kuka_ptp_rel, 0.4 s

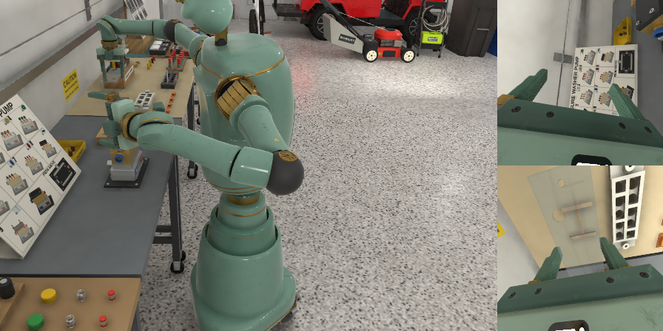R joints 125 77 -117 64 -119 109 51, 444 -641 984, 0 0 -100, -98 20 0, 67. L joints 143 101 -126 134 -56 29 41, 441 251 1148, 61 -78 -14, -9 11 -99, 110. Torso joints 284. Base. Camera 342 1269 1567, -24 -84 -49, -97 25 4

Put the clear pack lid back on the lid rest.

R: PTP_REL {A1 -11.24, A2 -0.06, A3 1.26, A4 -2.58, A5 8.65, A6 -12.21, A7 3.99}
R: GRIP(61.5)
L: PTP_REL {A1 -1.54, A2 5.35, A3 5.30, A4 -4.61, A5 0.24, A6 11.33, A7 -6.64}
SET_torso({t1 0.9})
